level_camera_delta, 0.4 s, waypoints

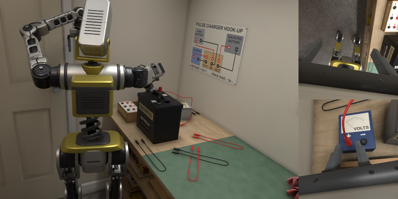R 117 643 1777, 61 71 36, 51 0 -86, 30. L -387 270 1459, 0 100 0, 98 0 21, 110. Base. Camera 754, 3 35 93, 100 -7 0

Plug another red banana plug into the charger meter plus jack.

R502430474486532537500 L500500500 B500500500
